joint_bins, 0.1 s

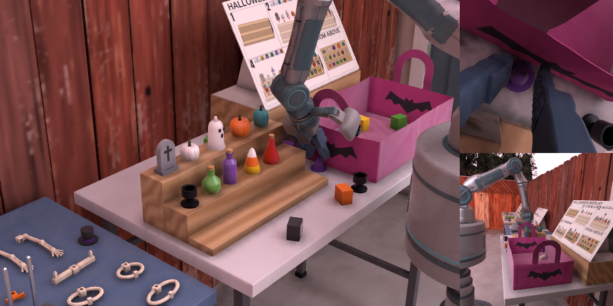R joints -6 51 115 -54 38 -40, 467 -81 49, -12 -52 -85, -98 -6 18, 28. Torso joints 208. Base. Camera -345 1408 861, 54 -72 -43, -80 -60 -1

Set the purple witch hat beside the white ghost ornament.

129 130 126 127 128 129 79 128 128 128 128
